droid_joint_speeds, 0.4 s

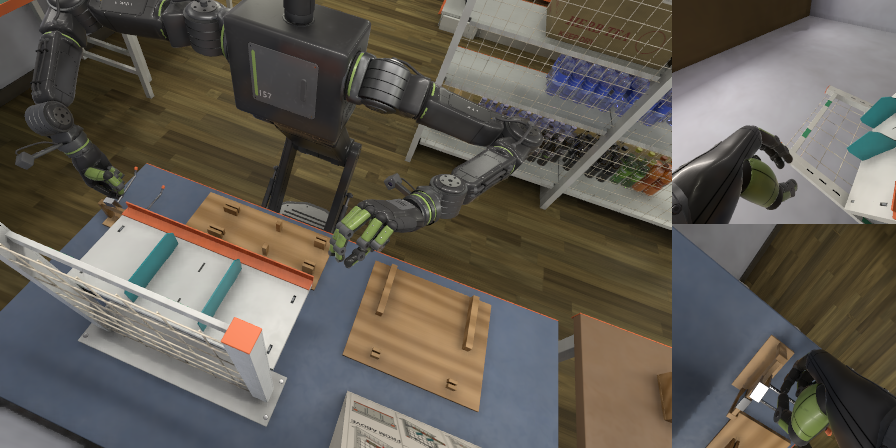R joints 88 81 -108 106 107 -62 106, 380 -309 874, -1 87 -50, 1 -50 -87, 0, tips 18 38 106, 19 52 108, 7 45 63, -10 43 56, -22 41 51. L joints 135 102 -133 129 162 -5 -98, 458 282 1143, 83 -30 -48, -27 53 -80, 22, tips 15 -28 124, 24 -65 126, 6 -65 125, -10 -40 66, -21 -39 59. Torso joints 414. Base. Camera 734 313 1632, -55 -11 -83, -36 93 11

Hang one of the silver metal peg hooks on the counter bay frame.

[0.03, 0.06, 0.03, 0.07, -0.02, -0.03, 0.05, 1.00, 0.000, 0.000, 0.000, 0.000, 0.000, 0.000, 0.000, 0.000, 0.000, 0.000, 0.000, 0.000, 0.000, 0.000, 0.000, 0.00, 0.00, 0.00, 0.00, 0.00, 0.00, 0.00, 0.77, 0.000, 0.000, 0.000, 0.000, 0.000, 0.000, 0.000, 0.000, 0.000, 0.000, 0.000, 0.000, 0.000, 0.000, 0.000, 0.000, 0.000, 0.000, 0.000]
